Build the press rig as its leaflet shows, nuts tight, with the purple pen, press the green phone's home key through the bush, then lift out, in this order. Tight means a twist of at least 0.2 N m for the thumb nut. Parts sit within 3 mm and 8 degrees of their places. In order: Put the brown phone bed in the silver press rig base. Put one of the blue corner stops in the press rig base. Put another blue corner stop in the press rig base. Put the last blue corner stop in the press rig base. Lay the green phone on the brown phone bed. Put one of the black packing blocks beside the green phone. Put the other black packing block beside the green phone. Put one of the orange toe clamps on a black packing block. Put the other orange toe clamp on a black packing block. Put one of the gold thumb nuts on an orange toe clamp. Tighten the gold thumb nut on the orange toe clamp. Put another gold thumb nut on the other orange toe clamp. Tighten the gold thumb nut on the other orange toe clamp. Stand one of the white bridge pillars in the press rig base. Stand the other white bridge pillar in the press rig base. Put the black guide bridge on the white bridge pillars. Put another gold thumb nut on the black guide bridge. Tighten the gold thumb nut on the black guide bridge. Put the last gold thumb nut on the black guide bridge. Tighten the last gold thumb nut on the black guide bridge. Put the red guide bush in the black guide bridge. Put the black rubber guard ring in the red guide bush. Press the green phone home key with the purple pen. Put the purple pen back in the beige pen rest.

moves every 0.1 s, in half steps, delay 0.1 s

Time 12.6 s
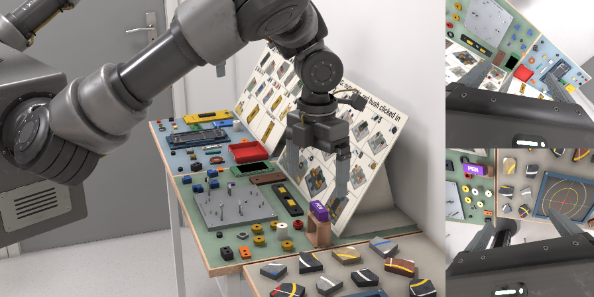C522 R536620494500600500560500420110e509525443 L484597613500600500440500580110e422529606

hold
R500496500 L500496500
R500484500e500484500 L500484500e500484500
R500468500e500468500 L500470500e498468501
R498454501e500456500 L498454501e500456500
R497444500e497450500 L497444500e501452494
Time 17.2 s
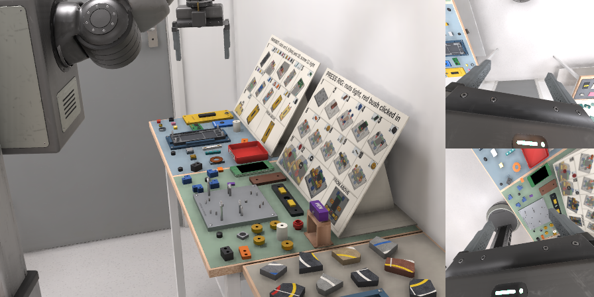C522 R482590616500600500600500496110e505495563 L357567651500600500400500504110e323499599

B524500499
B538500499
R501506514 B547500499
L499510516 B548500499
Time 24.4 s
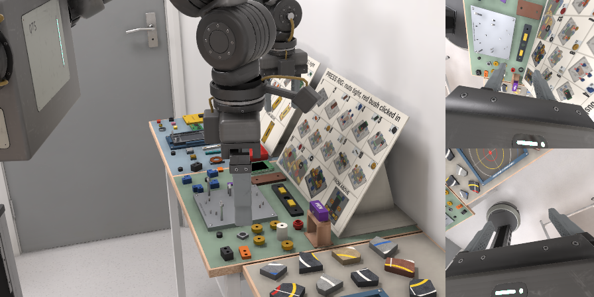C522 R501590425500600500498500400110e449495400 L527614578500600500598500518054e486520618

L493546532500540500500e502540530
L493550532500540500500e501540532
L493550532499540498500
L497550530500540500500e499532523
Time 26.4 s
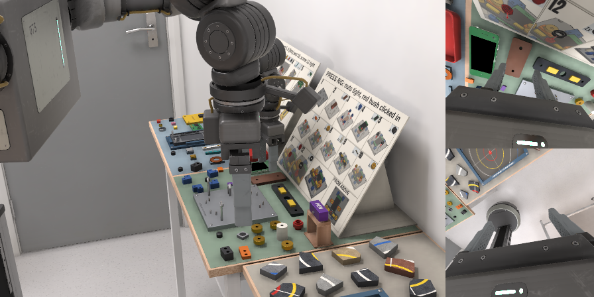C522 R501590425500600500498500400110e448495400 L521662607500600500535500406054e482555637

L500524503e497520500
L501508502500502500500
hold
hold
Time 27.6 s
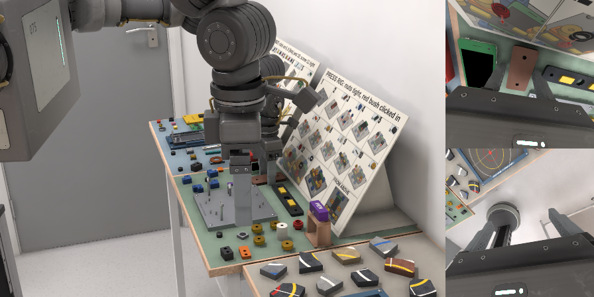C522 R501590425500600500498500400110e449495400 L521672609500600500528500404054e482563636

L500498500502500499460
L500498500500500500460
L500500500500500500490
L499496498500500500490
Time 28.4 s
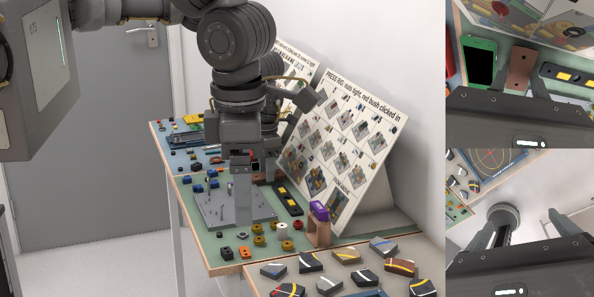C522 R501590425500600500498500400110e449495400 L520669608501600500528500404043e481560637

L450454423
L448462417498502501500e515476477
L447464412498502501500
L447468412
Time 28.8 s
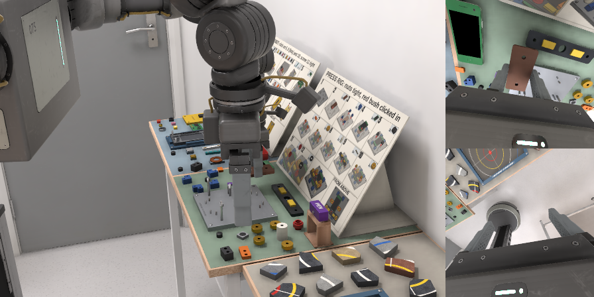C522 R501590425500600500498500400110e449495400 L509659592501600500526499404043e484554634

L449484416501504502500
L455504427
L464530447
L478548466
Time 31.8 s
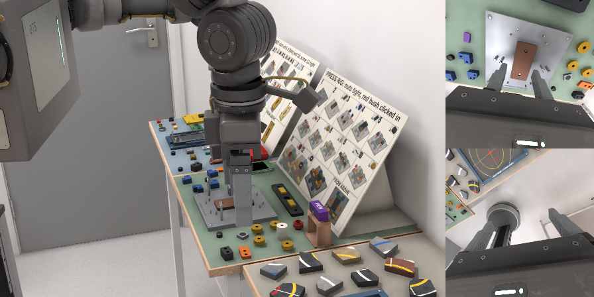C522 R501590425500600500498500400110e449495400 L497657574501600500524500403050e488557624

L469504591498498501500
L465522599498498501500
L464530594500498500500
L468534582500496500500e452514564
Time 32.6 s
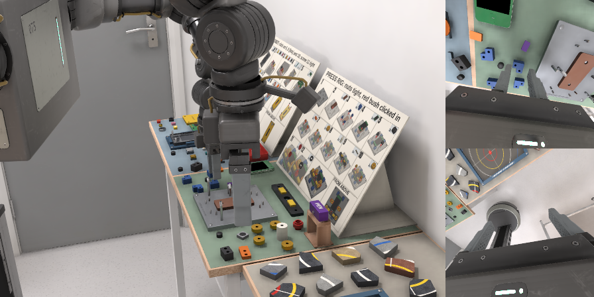C522 R501590425500600500498500400110e449495400 L486665603501600499527499404033e472558650

hold
hold
hold
hold
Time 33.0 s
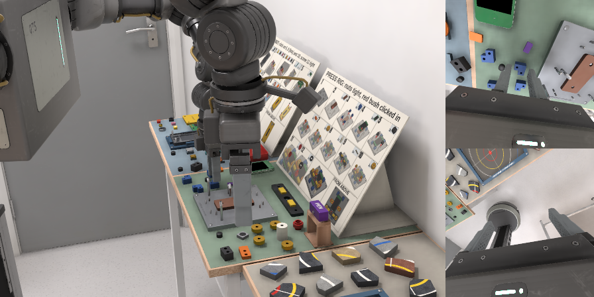C522 R501590425500600500498500400110e449495400 L486666603501600499527499404033e471560651

L500512500
L500524500
L500528500
L501524502
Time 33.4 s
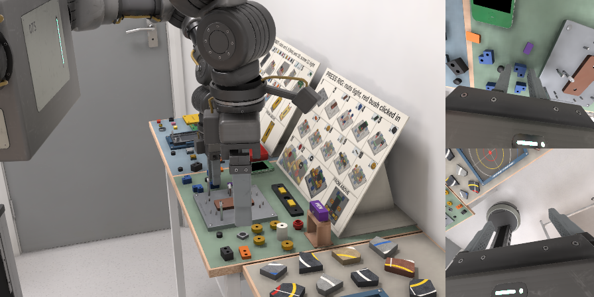C522 R501590425500600500498500400110e449495400 L486669603501600499527499404033e472561650

L500514500
hold
L500500500
L500500500500500500467
hold
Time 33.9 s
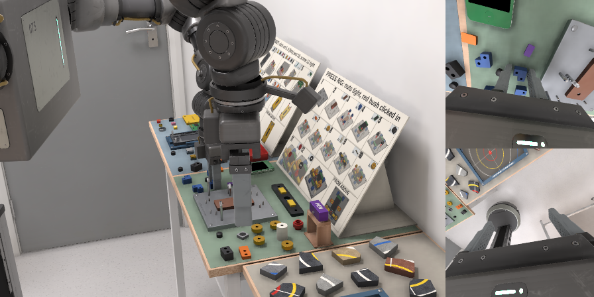C522 R501590425500600500498500400110e449495400 L486672603501600499527499404033e472564650

hold
hold
L500496500
L502480499
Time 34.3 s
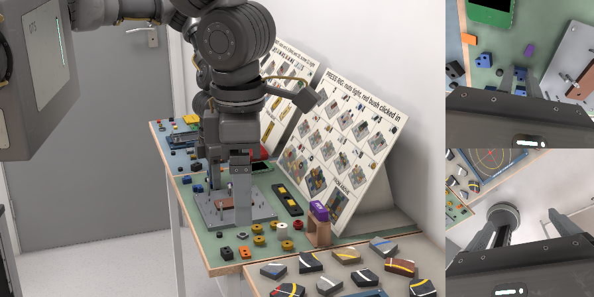C522 R501590425500600500498500400110e449495400 L486672603501600499527499404023e472564650

L507460493
L520442473
L535434453
L551448434501502502500
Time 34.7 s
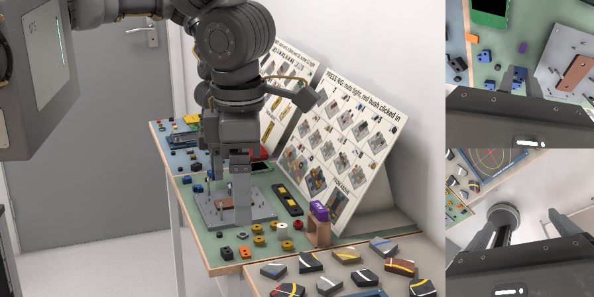C522 R501590425500600500498500400110e449495400 L489662599501600499527499404023e475557647

L563468423e556476420
L566484418501502502500
L566490418500502500500
L564496422
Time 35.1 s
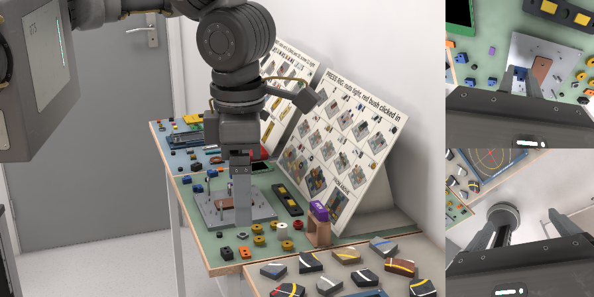C522 R501590425500600500498500400110e448495400 L501657585500600500526500403023e483554635

L562504426499502498500
L551518437
L540530449500502497500
L524538468
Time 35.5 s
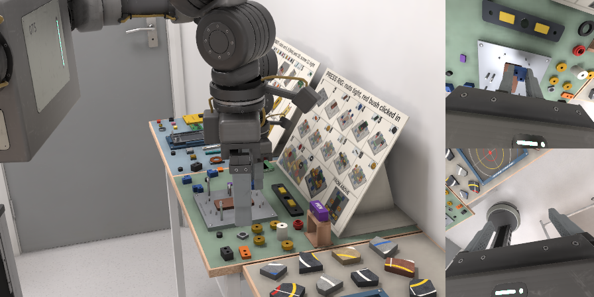C522 R501590425500600500498500400110e448495400 L513659571500600499525499403023e490556619

L511534487
L503522498
hold
hold
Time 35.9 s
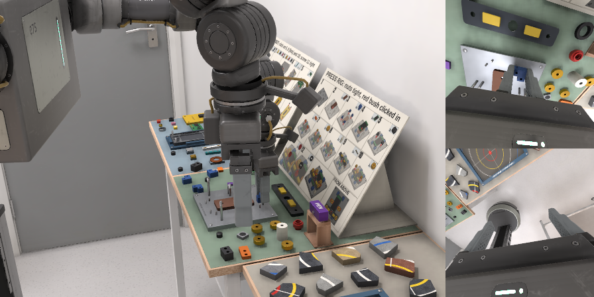C522 R501590425500600500498500400110e448495400 L515665568501600500524500403023e492561613

hold
hold
L500502500
L501506502
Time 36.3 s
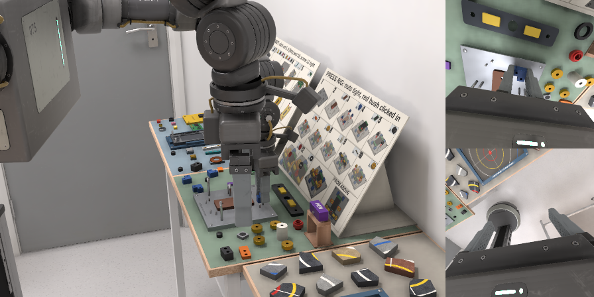C522 R501590425500600500498500400110e448495400 L515665568501600500524500403023e492561613

L501510502500500503500
L500510500
L498512501500500500500
L498512501
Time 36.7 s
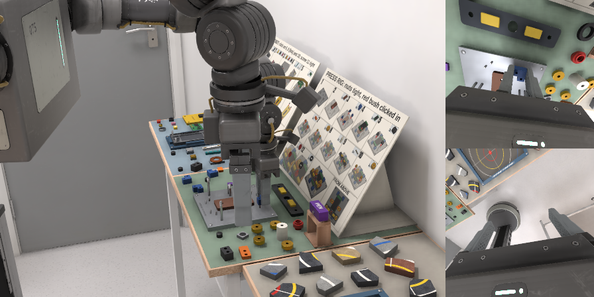C522 R501590425500600500498500400110e448495400 L515667568500600500524500403023e492562613

L498512501
L500510500
hold
hold
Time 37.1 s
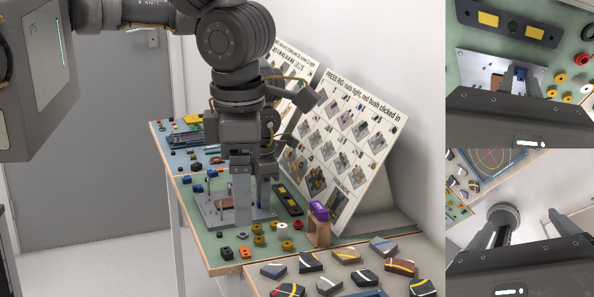C522 R501590425500600500498500400110e448495400 L515669568500600500524500403023e491564612

L500500500500500500514
L500500500500500500507
hold
hold
hold
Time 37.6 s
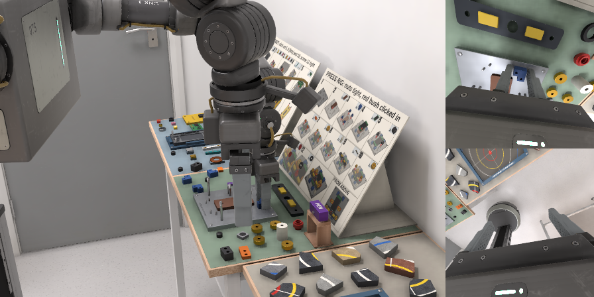C522 R501590425500600500498500400110e448495400 L515669568500600500524500403030e491564612

L498486501
L498462504500502500500
L489444513500512500500e499452523
L473436524500524500504e496444535
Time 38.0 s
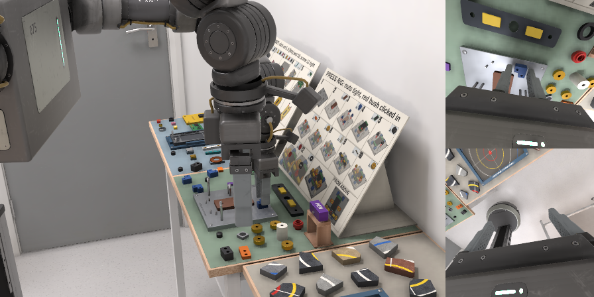C522 R501590425500600500498500400110e448495400 L515663569501600500522499402030e491559615

L458454535500534500500e490454544
L455478540500540500500
L453500541501540502500
L452508542501542502500
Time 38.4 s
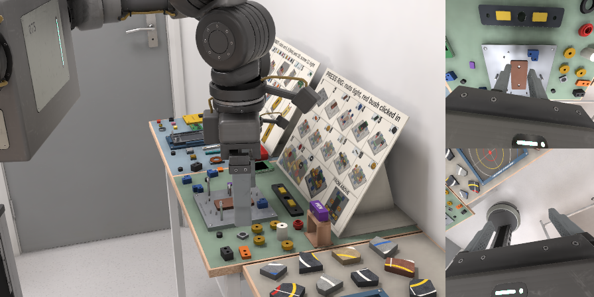C522 R501590425500600500498500400110e449495400 L507657575501600500499500400034e489553622

L453508541500540500500
L454506543500540500500
L455506544500540500500
L454506543498542501500e471512553
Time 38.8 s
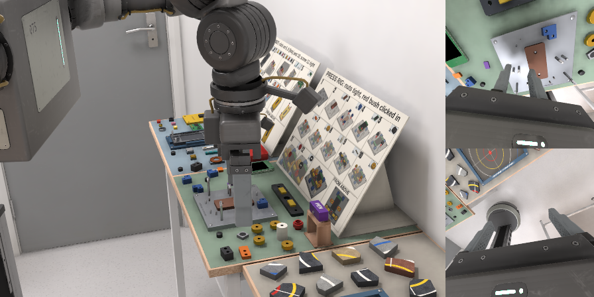C522 R501590425500600500498500400110e449495400 L498658584501600500471500404034e486552630

L454506543500542500500e470514554
L452506542501540502500e471514548
L450506541501540502500e473506541
L454506538500540500500
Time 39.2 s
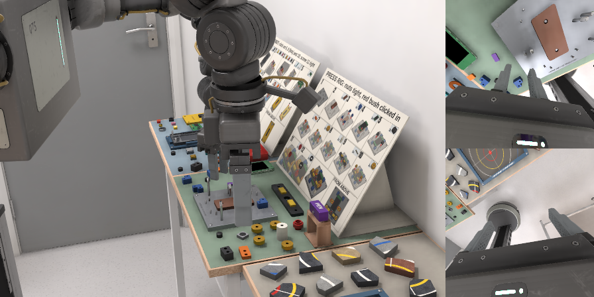C522 R501590425500600500498500400110e449495400 L487660593500600500442500419034e478555643

L454506538500540500500e467510543
L452508542500540500500e457522550
L453508544500540500500e454520553
L451510545500540500500e456510549
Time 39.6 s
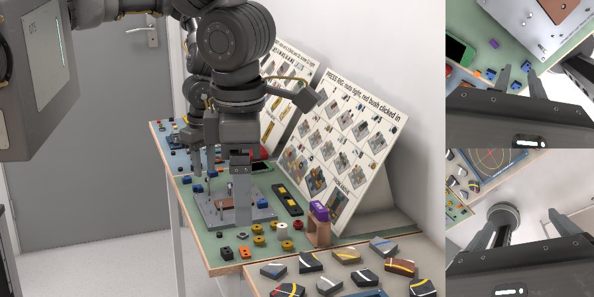C522 R501590425500600500498500400110e449495400 L478661600500600500423500436034e473557650

L454510543500540500500e454512545
L456512539500538500500e449520546
L463514531500532500500e455522537
L475520523500522500500e469520522
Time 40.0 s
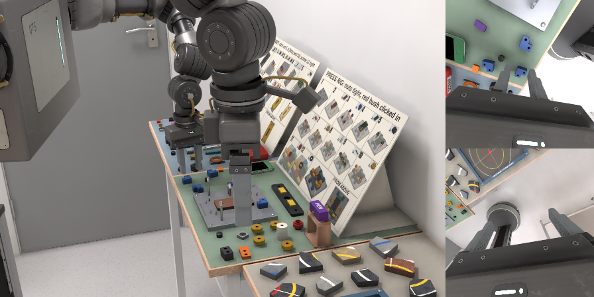C522 R501590425500600500498500400110e449495400 L469663609500600500409500459034e463560659

L487518512500512500500
hold
L500502500
L500500500501500502500
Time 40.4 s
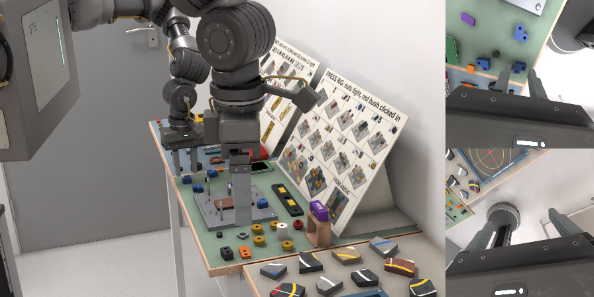C522 R501590425500600500498500400110e449495400 L467666611501600500406500466034e459563662

hold
hold
L498514501
L497526500
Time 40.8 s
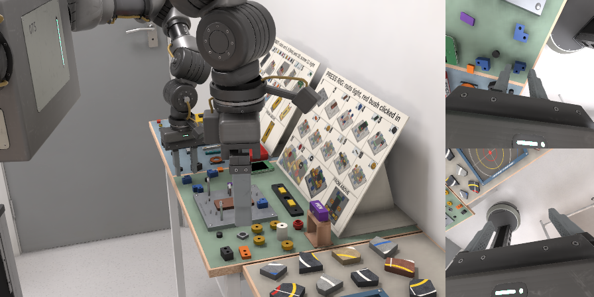C522 R501590425500600500498500400110e449495400 L467667611500600500406500467034e459563662

L497532500
L502526499
L500514500
L500504500
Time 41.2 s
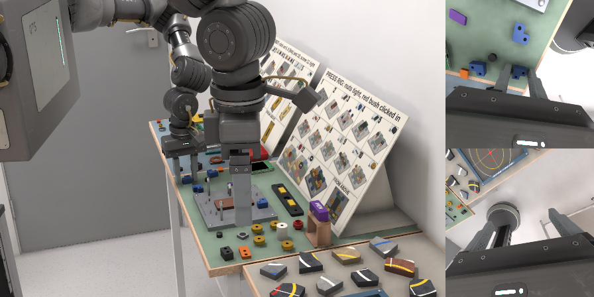C522 R501590425500600500498500400110e449495400 L466672611500600500406500467034e459567661

hold
L500500500499500498466
hold
L500500500500500500500
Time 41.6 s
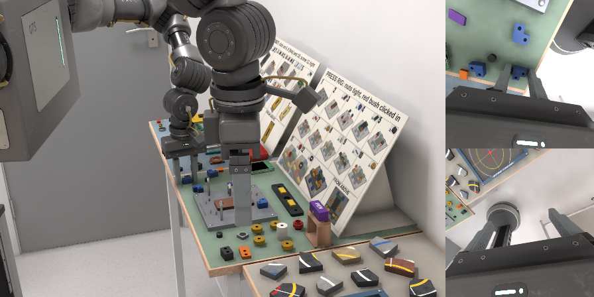C522 R501590425500600500498500400110e449495400 L466672611500600500406500467034e459567661

hold
hold
hold
L500496500
L502474499500498500500
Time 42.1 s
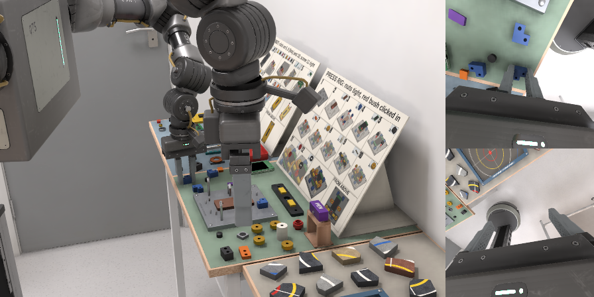C522 R501590425500600500498500400110e449495400 L466672611500600500406500467023e459567661

L508452497500492500500
L522452486500480500500
L534468475500468500500
L541484471500462500500
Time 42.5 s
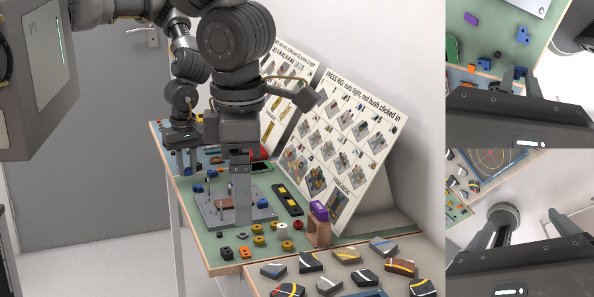C522 R501590425500600500498500400110e449495400 L468665610500600499408500461023e460563662

L542494472500460500500
L543498474500460500500e534494468
L543498474500458500500
L541496475500458500500
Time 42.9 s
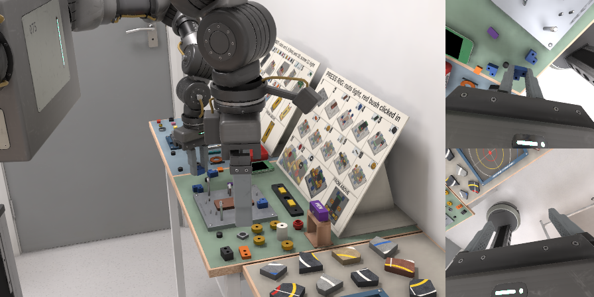C522 R501590425500600500498500400110e449495400 L477663604500600500422500437023e466562656

L540496474500460500500
L543496474500460500500
L543496474500460500500
L543496474500460500500
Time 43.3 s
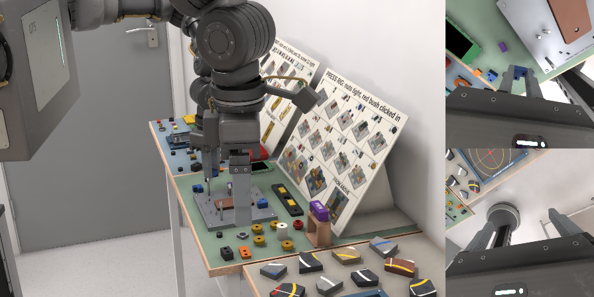C522 R501590425500600500498500400110e449495400 L485662599500600500443500418023e472561650

L543496474500462500500
L541496475500460500500
L540496474500460500500
L541496475502460499500
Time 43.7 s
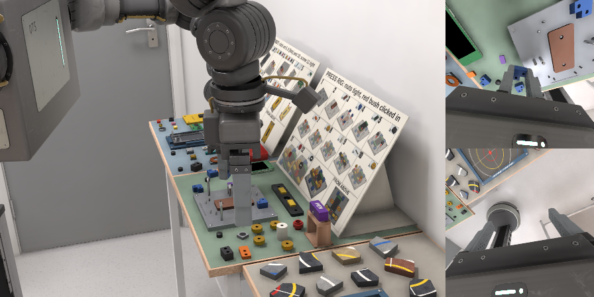C522 R501590425500600500498500400110e449495400 L494661594500600500469500405023e477562644

L541494475502460499500
L543494474499460498500e521494468
L540496474499460498500e519494469
L540498474500462500500e518502467
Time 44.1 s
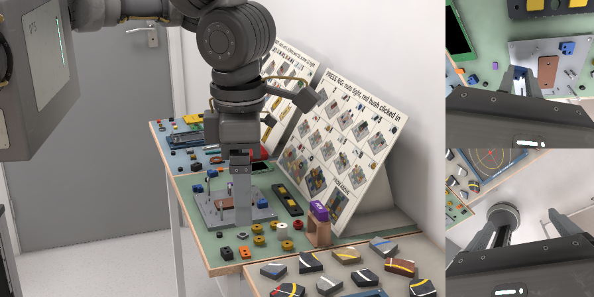C522 R501590425500600500498500400110e449495400 L504660588500600500501500400023e482561636

L539502475500466500500
L529518482500474500500
L517530490500484500500
L506524495
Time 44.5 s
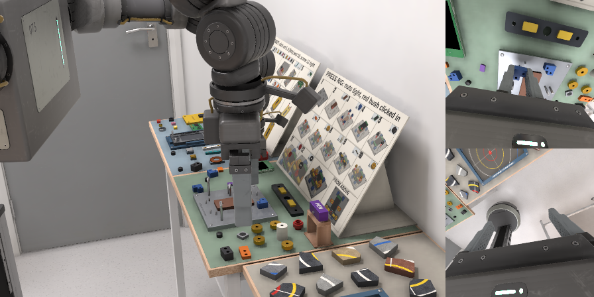C522 R501590425500600500498500400110e449495400 L511662584500600500522500403023e485565630

hold
L500500500
hold
hold
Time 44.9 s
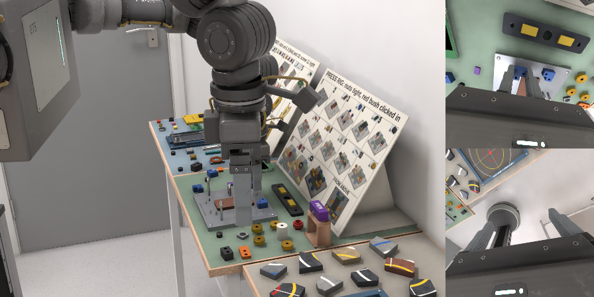C522 R501590425500600500498500400110e449495400 L511664584500600500524500403023e485565630

L500502500500498500500
L497508500
L497510500500498500500
L499512498
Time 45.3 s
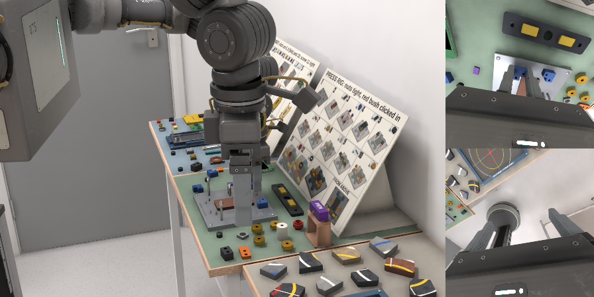C522 R501590425500600500498500400110e449495400 L511665583500600500525500403023e485566629

L500510500
L500512500
L500512500
L500510500
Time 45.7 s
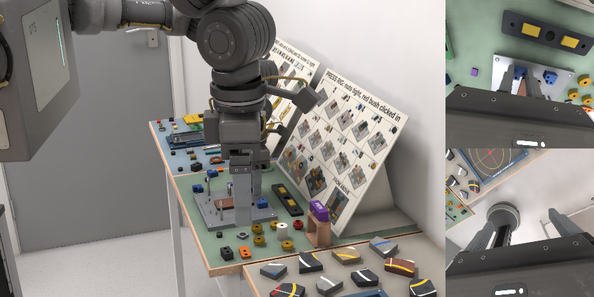C522 R501590425500600500498500400110e449495400 L511668584500600500525500403023e485568629

L497506500
hold
L500500500
hold
L500500500500500500515
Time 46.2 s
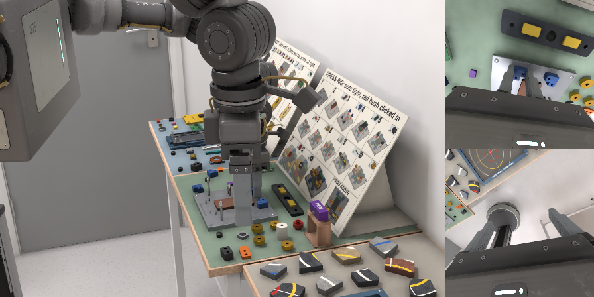C522 R501590425500600500498500400110e449495400 L511669584500600500525500403023e485569629

L500500500500500500507
hold
hold
hold
L496484501
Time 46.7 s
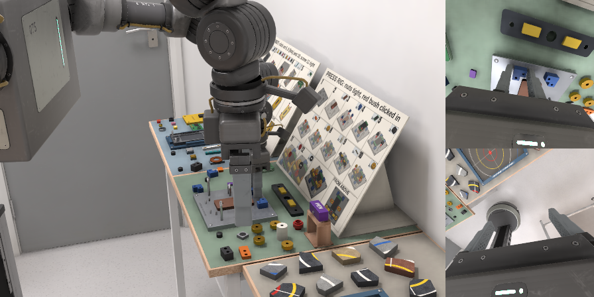C522 R501590425500600500498500400110e449495400 L511669584500600500525500403030e485569629

L492460503
L471440511500498500500
L441434525500498500504
L414444535500498500500
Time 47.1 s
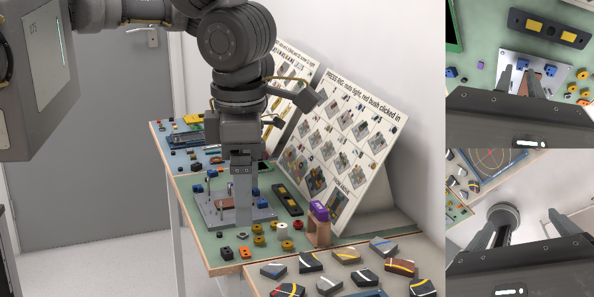C522 R502590425500600500498500400110e449495400 L505659586500600500526500403030e482563635

L399458541500496500500e462474567
L393480543e460486561
L394494544501496502500
L412520536
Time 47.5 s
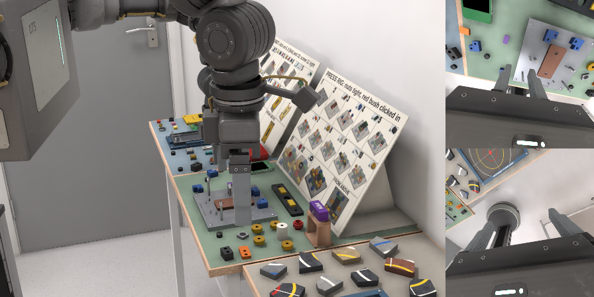C522 R501590425500600500498500400110e449495400 L487653593501600500528499404034e476559645

L436544524500498503500
L462558515498498501500
L481558508
L494540505
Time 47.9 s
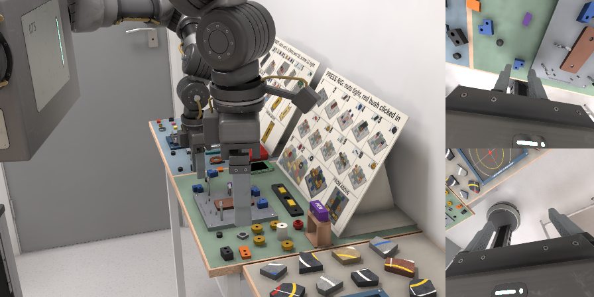C522 R501590425500600500498500400110e449495400 L476662597500600500529500404034e470565652

hold
hold
hold
hold
